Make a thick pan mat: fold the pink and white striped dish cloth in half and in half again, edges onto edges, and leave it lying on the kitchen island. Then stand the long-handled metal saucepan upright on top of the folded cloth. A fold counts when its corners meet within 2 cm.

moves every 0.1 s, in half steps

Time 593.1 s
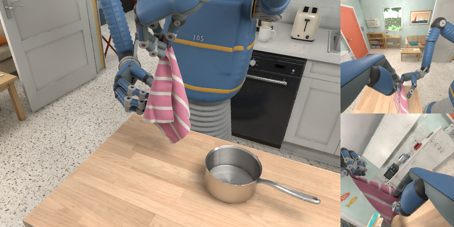C534 R486625465575514435435500424028t526548698i537602700m507602699r478602694e435524568 L496569447505588547599500489000t526433698i536413702m508419699r478419694e586526493

hold
hold
hold
hold
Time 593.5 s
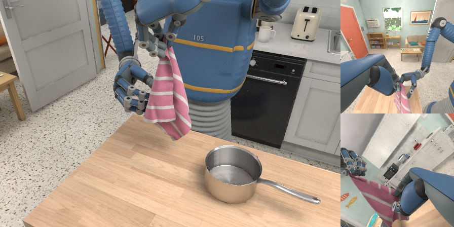C534 R486625465575514435434500425028t526548698i537602700m507602699r478602694e436524568 L497569447505588547599500489000t526433698i536413702m508419699r478419694e585526493

hold
hold
hold
hold
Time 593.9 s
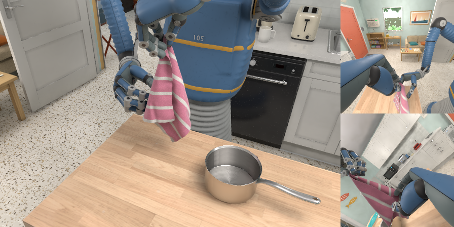C534 R486625465575514435434500425028t526548698i537602700m507602699r478602694e436524568 L496569447505588547599500489000t526433698i536413702m508419699r478419694e585527493

hold
hold
hold
hold
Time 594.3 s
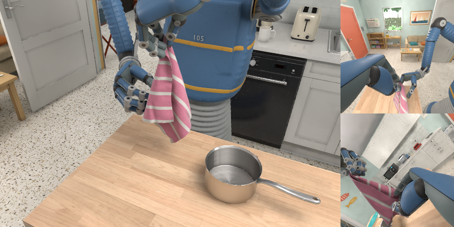C534 R486625465575514435434500425028t526548698i537602700m507602699r478602694e436524568 L496569447505588547599500489000t526433698i536413702m508419699r478419694e585527493

hold
hold
hold
hold
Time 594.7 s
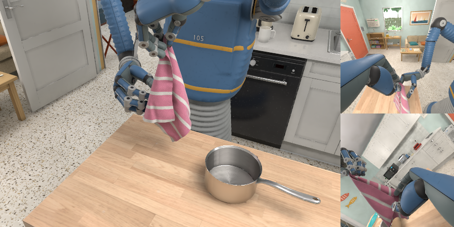C534 R486625465575514435434500425028t526548698i537602700m507602699r478602694e436524568 L496569447505588547599500489000t526433698i536413702m508419699r478419694e585527493

hold
hold
hold
hold
hold
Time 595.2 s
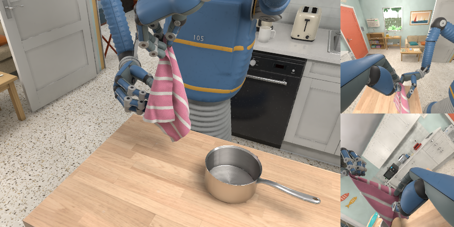C534 R486625465575514435434500425028t526548698i537602700m507602699r478602694e436524568 L496569447505588547599500489000t526433698i536413702m508419699r478419694e585527493

hold
hold
hold
hold
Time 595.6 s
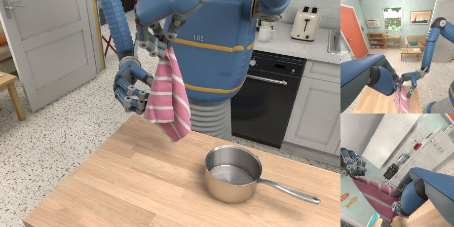C534 R486625465575514435434500425028t526548698i537602700m507602699r478602694e436524568 L496569447505588547599500489000t526433698i536413702m508419699r478419694e585527493

hold
hold
hold
hold
hold
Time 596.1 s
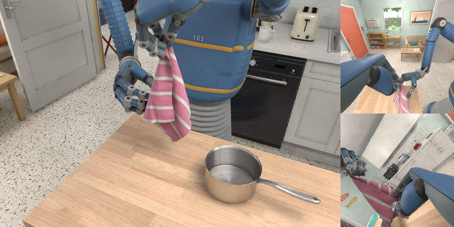C534 R485625465575514435434500425028t526548698i537602700m507602699r478602694e436524568 L496569447505588547599500489000t526433698i536413702m508419699r478419694e585527493

hold
hold
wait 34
R488500515e496506498 L501496510492500501500
R475504529 L501496510482500502500
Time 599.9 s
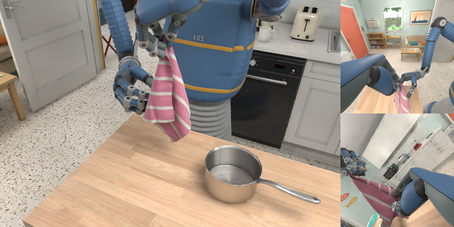C534 R485625466575514435434500425028t526548698i537602700m507602699r478602694e436524568 L496570447505589546599500489000t526433698i536413702m508419699r478419694e586526494

R460510544 L501492514470500503500
R453512551500502500500 L502492516460500504500
R458512545 L502490520456500507500
R467514534 L504490520454500507500
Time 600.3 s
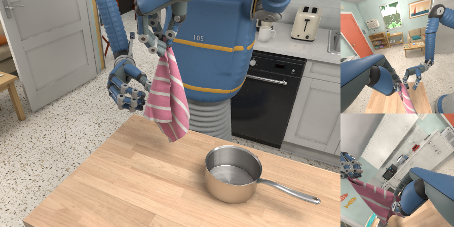C534 R479627472574514434434500425028t526548698i537602700m507602699r478602694e431524570 L496569448504595530599499489000t526433698i536413702m508419699r478419694e595513500

R480514522 L506492519454500507500
R486514516 L508492519452500507500
R487512513 L506492519452500507500
R490512515 L506492521452500507500
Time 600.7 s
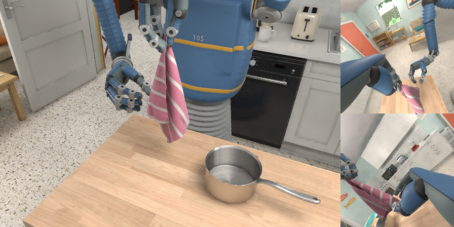C534 R475630475574514434434500425028t526548698i537602700m507602699r478602694e428526571 L497569449501600503599499489000t526433698i536413702m508419699r478419694e606500510

R488512515 L506492523454500507500
R488512515 L504492524454500507500
R487512513 L506494521454500507500
R489512513 L506494519456502505500
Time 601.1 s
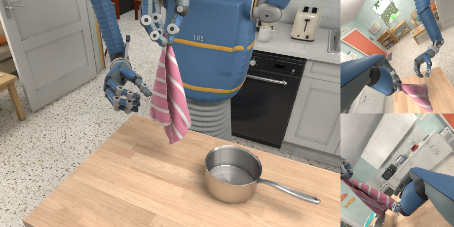C534 R473633477574514434434500425028t526548698i537602700m507602699r478602694e426528571 L497569450498597478600500490000t526433698i536413702m508419699r478419694e615489521

R491510513 L504496518462502504500
R493506511 L504496516472502503500
R495502507
L503496506492502501500
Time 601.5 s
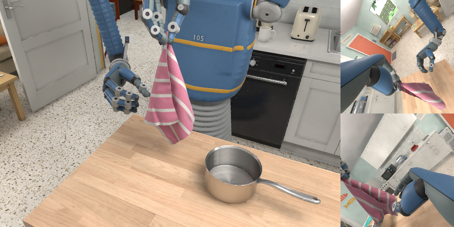C534 R472634478574514434434500425028t526548698i537602700m507602699r478602694e425530571 L497568451496593463599500490000t526433698i536413702m508419699r478419694e618484530

hold
L502498502
L502498504502500500500
hold
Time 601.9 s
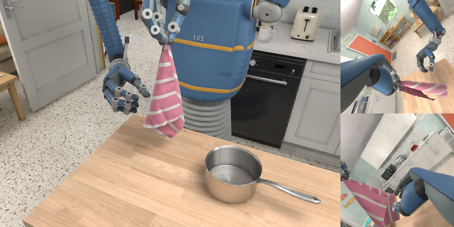C534 R472634478574514434434500425028t526548698i537602700m507602699r478602694e425530571 L498569451496593463599500489000t526433698i536413702m508419699r478419694e619484530

hold
hold
hold
hold
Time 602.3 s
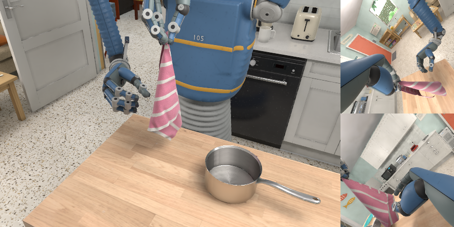C534 R472634478574514434434500425028t526548698i537602700m507602699r478602694e425530571 L498569451496593463599500489000t526433698i536413702m508419699r478419694e619484530

L500498502498500500500
hold
L500498502
hold
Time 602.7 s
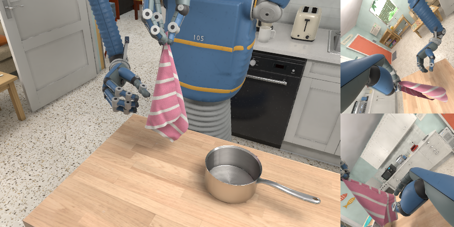C534 R472634478574514434434500425028t526548698i537602700m507602699r478602694e425530571 L497569451496593463599500489000t526433698i536413702m508419699r478419694e619484530

hold
hold
hold
hold
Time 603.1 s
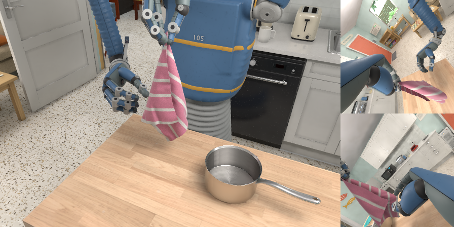C534 R472634478574514434434500425028t526548698i537602700m507602699r478602694e425530571 L497569451496593463599500489000t526433698i536413702m508419699r478419694e619484530

hold
hold
hold
hold
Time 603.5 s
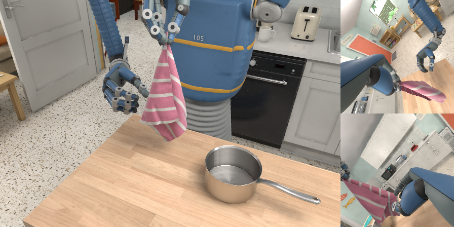C534 R472634478574514434434500425028t526548698i537602700m507602699r478602694e425530571 L497569451496593463599500489000t526433698i536413702m508419699r478419694e619484530

hold
hold
hold
hold
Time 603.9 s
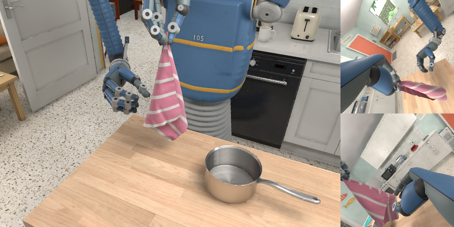C534 R472634478574514434434500425028t526548698i537602700m507602699r478602694e425530571 L497569451496593463599500489000t526433698i536413702m508419699r478419694e619484530

hold
hold
hold
hold
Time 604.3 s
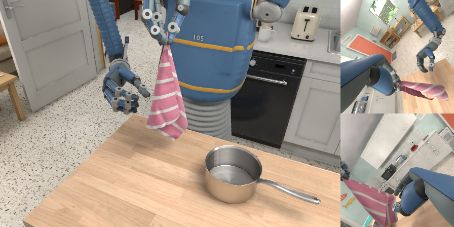C534 R472634478574514434434500425028t526548698i537602700m507602699r478602694e425530571 L497569451496593463599500489000t526433698i536413702m508419699r478419694e619484530

hold
hold
hold
hold
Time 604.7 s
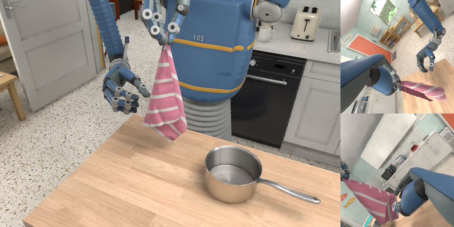C534 R472634478574514434434500425028t526548698i537602700m507602699r478602694e425530571 L497569451496593463599500489000t526433698i536413702m508419699r478419694e619484530

hold
hold
hold
hold
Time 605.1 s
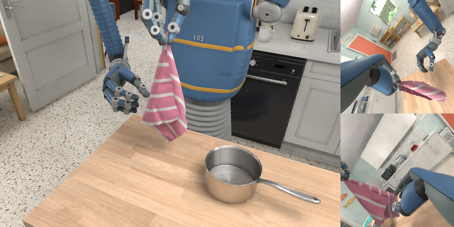C534 R472634478574514434434500425028t526548698i537602700m507602699r478602694e425530571 L497569451496593463599500489000t526433698i536413702m508419699r478419694e619484530

hold
hold
hold
hold
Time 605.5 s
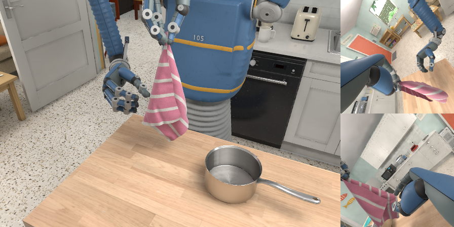C534 R472634478574514434434500425028t526548698i537602700m507602699r478602694e425530571 L497569451496593463599500489000t526433698i536413702m508419699r478419694e619484530

hold
hold
hold
hold
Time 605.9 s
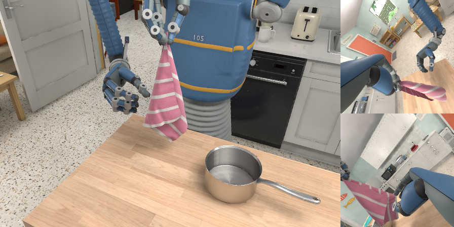C534 R472634478574514434434500425028t526548698i537602700m507602699r478602694e425530571 L497569451496593463599500489000t526433698i536413702m508419699r478419694e619484530

hold
hold
hold
hold
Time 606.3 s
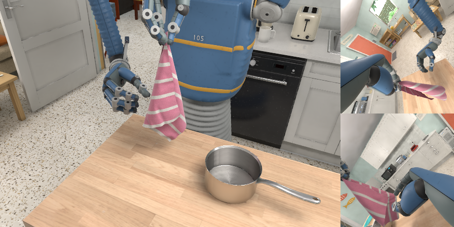C534 R472634478574514434434500425028t526548698i537602700m507602699r478602694e425530571 L497569451496593463599500489000t526433698i536413702m508419699r478419694e619484530

hold
hold
hold
hold
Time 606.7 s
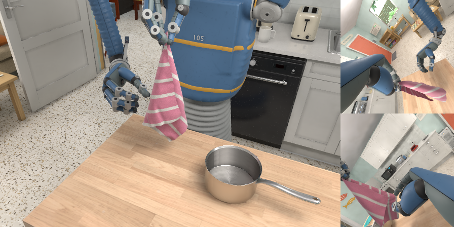C534 R472634478574514434434500425028t526548698i537602700m507602699r478602694e425530571 L497569451496593463599500489000t526433698i536413702m508419699r478419694e619484530

hold
hold
hold
hold
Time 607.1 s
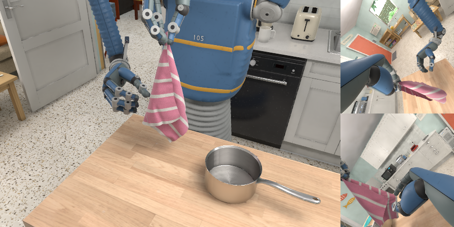C534 R472634478574514434434500425028t526548698i537602700m507602699r478602694e425530571 L497569451496593463599500489000t526433698i536413702m508419699r478419694e619484530

hold
hold
hold
hold
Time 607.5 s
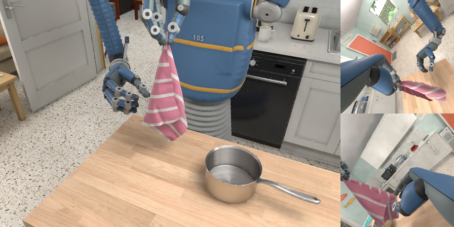C534 R472634478574514434434500425028t526548698i537602700m507602699r478602694e425530571 L497569451496593463599500489000t526433698i536413702m508419699r478419694e619484530

hold
hold
hold
hold
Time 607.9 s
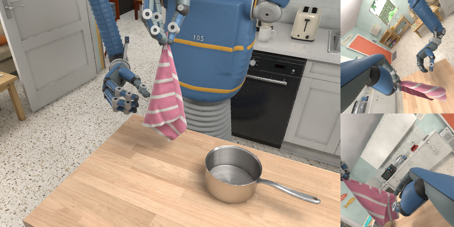C534 R472634478574514434434500425028t526548698i537602700m507602699r478602694e425530571 L497569451496593463599500489000t526433698i536413702m508419699r478419694e619484530

hold
hold
hold
hold
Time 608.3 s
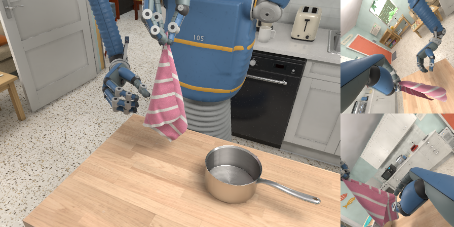C534 R472634478574514434434500425028t526548698i537602700m507602699r478602694e425530571 L497569451496593463599500489000t526433698i536413702m508419699r478419694e619484530

hold
hold
hold
hold
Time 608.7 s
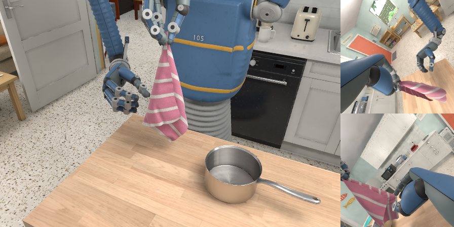C534 R472634478574514434434500425028t526548698i537602700m507602699r478602694e425530571 L497569451496593463599500489000t526433698i536413702m508419699r478419694e619484530

hold
hold
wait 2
R502496502500498500500
R511492493500494498500
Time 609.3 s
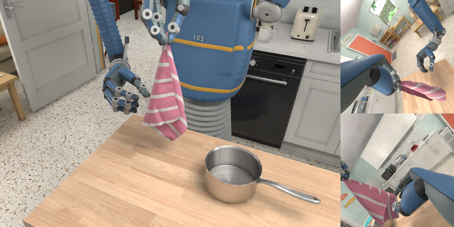C534 R472634478574514434434500425028t526548698i537602700m507602699r478602694e425530571 L497569451496593463599500489000t526433698i536413702m508419699r478419694e619484530

R524484481498486496500e509504489
R539476466495478494500
R550472455495474494500
R551472446495476494500
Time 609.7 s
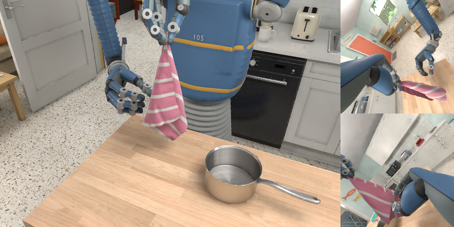C534 R478631473582510443443500418028t526548698i537602700m507602699r478602694e426530570 L497569451496593463599500489000t526433698i536413702m508419699r478419694e619483530

R547474447498482496500 L502498502500502500500
R536480456 L502496504500512500500
R523486469500496500500 L504496504500526500500
R512490483 L504496504500538500500
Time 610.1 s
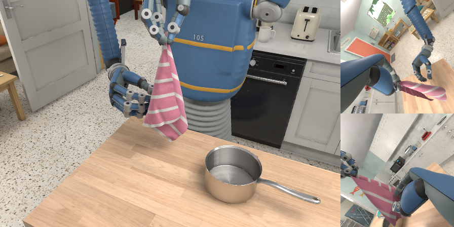C534 R484628467586508449449500414028t526548698i537602700m507602699r478602694e429531568 L497569451494593463599500484000t526433698i536413702m508419699r478419694e620485528

L506496499500544500500
L506498499502546500500
L506498497502548500500
R500498502 L506498499502548502500
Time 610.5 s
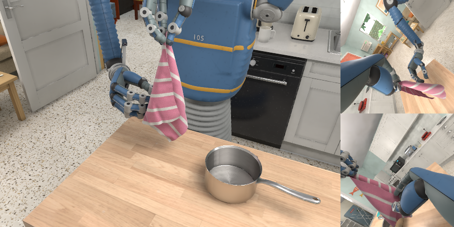C534 R484628465585509449449500414028t526548698i537602700m507602699r478602694e429530567 L498569451484593466590499457000t526433698i536413702m508419699r478419694e625493516

L506498499502548502500
R500496500 L504498500502546502500
L504498500502546500500
L502498500500546500500
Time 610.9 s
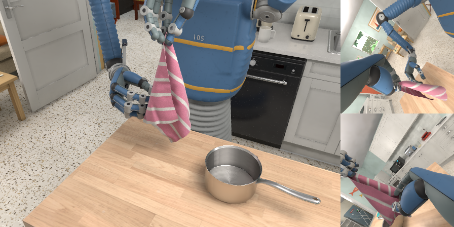C534 R484628465585509449448500414028t526548698i537602700m507602699r478602694e429530567 L498569451475593471577500436000t526433698i536413702m508419699r478419694e625503507

L502498500500548500500
R500498502 L502498502500548500500
L500498502502546498500
R500498500 L500498502502538498500
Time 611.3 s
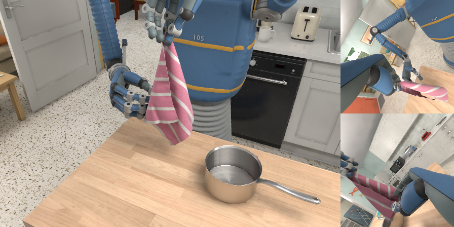C534 R484628465585509449448500414028t526548698i537602700m507602699r478602694e429530567 L498568451469592478560501420000t526433698i536413702m508419699r478419694e619510500

L500498502500530498500
L498498502500518498500
R500496504
hold
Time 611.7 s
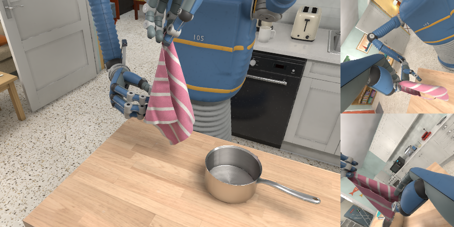C534 R484628464585509449449500414028t526548698i537602700m507602699r478602694e430530567 L498568451466593482548501412000t526433698i536413702m508419699r478419694e614513497

hold
L500498504
hold
hold
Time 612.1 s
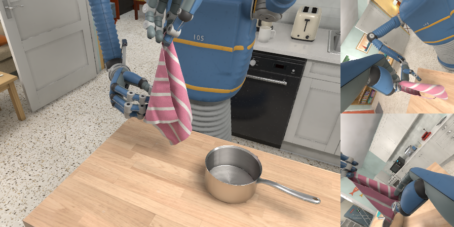C534 R484628465585509449448500414028t526548698i537602700m507602699r478602694e429530567 L498569451467593482548501412000t526433698i536413702m508419699r478419694e613513497

hold
hold
hold
hold
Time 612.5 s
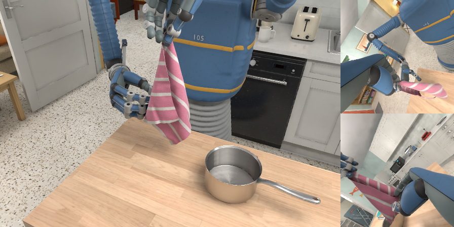C534 R484628465585509449449500414028t526548698i537602700m507602699r478602694e429530567 L498569451467593482548501412000t526433698i536413702m508419699r478419694e613513497

hold
hold
hold
hold
hold
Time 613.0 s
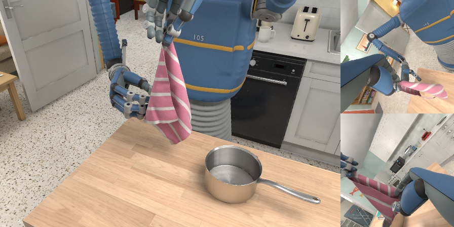C534 R484628465585509449449500414028t526548698i537602700m507602699r478602694e429530567 L498569451467593482548501412000t526433698i536413702m508419699r478419694e613513497

hold
hold
hold
hold
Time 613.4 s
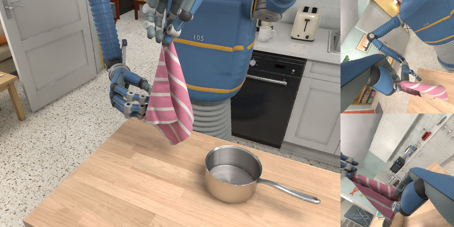C534 R484628465585509449449500414028t526548698i537602700m507602699r478602694e429530567 L498569451467593482548501412000t526433698i536413702m508419699r478419694e613513497

hold
hold
hold
hold
hold
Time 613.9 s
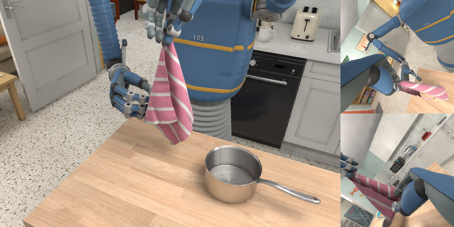C534 R484628465585509449449500414028t526548698i537602700m507602699r478602694e429530567 L498569451467593482548501412000t526433698i536413702m508419699r478419694e613513497

hold
hold
hold
hold
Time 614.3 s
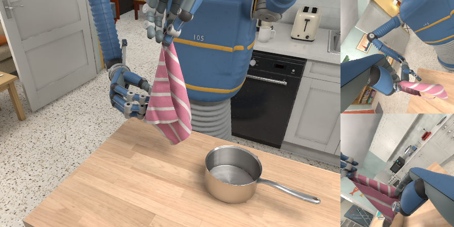C534 R484628465585509449449500414028t526548698i537602700m507602699r478602694e429530567 L498569451467593482548501412000t526433698i536413702m508419699r478419694e613513497

hold
hold
hold
hold
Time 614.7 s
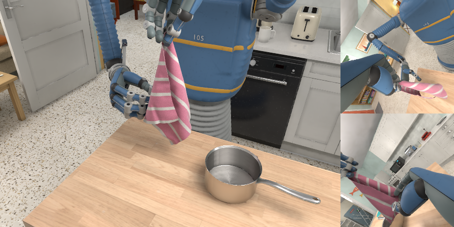C534 R484628465585509449449500414028t526548698i537602700m507602699r478602694e429530567 L498569451467593482548501412000t526433698i536413702m508419699r478419694e613513497

hold
hold
hold
hold
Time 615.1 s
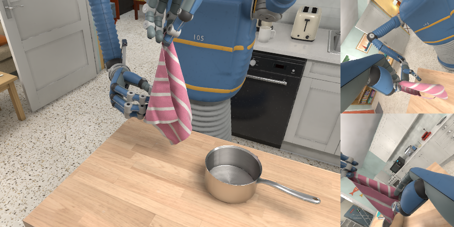C534 R484628465585509449449500414028t526548698i537602700m507602699r478602694e429530567 L498569451467593482548501412000t526433698i536413702m508419699r478419694e613513497

hold
hold
hold
hold
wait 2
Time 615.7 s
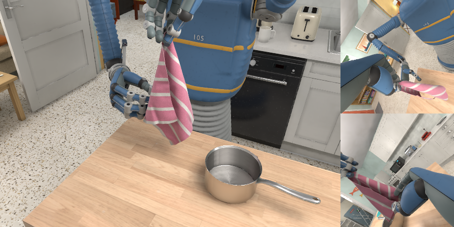C534 R484628465585509449449500414028t526548698i537602700m507602699r478602694e429530567 L498569451467593482548501412000t526433698i536413702m508419699r478419694e613513497

hold
hold
hold
hold
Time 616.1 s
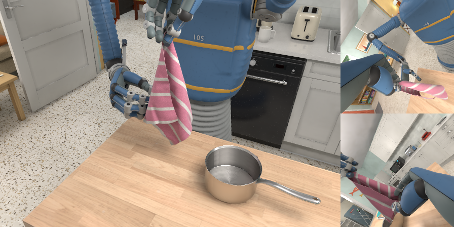C534 R484628465585509449449500414028t526548698i537602700m507602699r478602694e429530567 L498569451467593482548501412000t526433698i536413702m508419699r478419694e613513497

hold
hold
hold
hold
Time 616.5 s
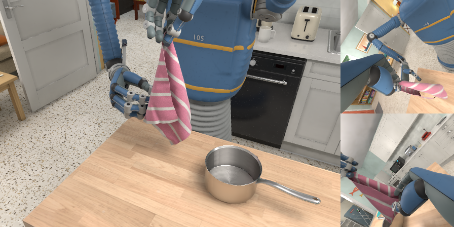C534 R484628465585509449449500414028t526548698i537602700m507602699r478602694e429530567 L498569451467593482548501412000t526433698i536413702m508419699r478419694e613513497

hold
hold
hold
hold
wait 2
